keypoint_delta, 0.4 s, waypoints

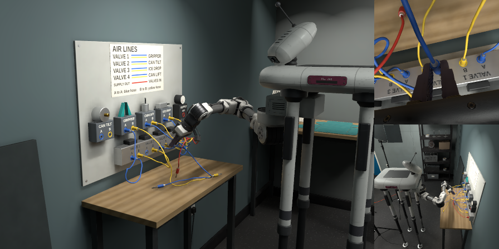R -68 436 1751, -55 76 33, -51 0 -86, 13. Base. Camera 1491, 0 19 98, 100 0 0

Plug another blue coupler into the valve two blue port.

R445559531491498490504498512 B500500500
